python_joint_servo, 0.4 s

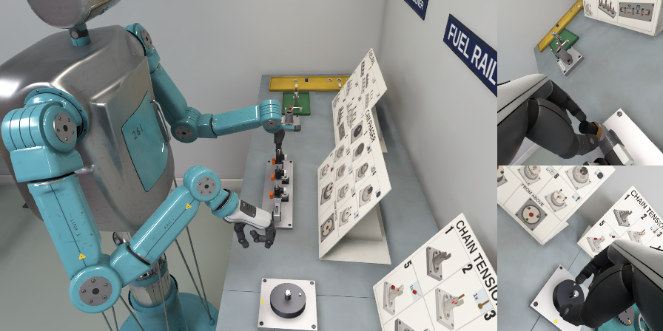R joints 12 25 -30 127 6 -91 38, 400 -171 1022, 0 0 -100, 100 0 0, 22, tips 15 21 124, 15 73 125, 6 43 74. L joints 18 7 -4 90 -30 -103 82, 439 357 945, 1 -1 -100, -5 -100 1, 13, tips 15 -27 124, 15 -67 126, 6 -43 74. Torso joints 473. Base. Camera 476 -793 1704, -11 80 -58, 99 9 -6
right.servo_j([0.207, 0.439, -0.524, 2.216, 0.100, -1.588, 0.664])
right.gripper.move(0.022)
right.move_thumb(0.015, 0.021, 0.124)
right.move_index(0.015, 0.073, 0.125)
right.move_middle(0.006, 0.043, 0.074)
left.servo_j([0.312, 0.114, -0.072, 1.579, -0.516, -1.800, 1.425])
left.gripper.move(0.013)
left.move_thumb(0.015, -0.027, 0.124)
left.move_index(0.015, -0.067, 0.126)
left.move_middle(0.006, -0.043, 0.074)
torso.move(0.473)
base.move(0.000, 0.000, 0.000)

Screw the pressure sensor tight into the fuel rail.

right.servo_j([0.207, 0.439, -0.523, 2.219, 0.101, -1.591, 0.664])
right.move_thumb(0.015, 0.022, 0.124)
right.move_middle(0.006, 0.043, 0.075)
left.servo_j([0.493, 0.011, 0.035, 1.309, -0.647, -1.968, 1.769])
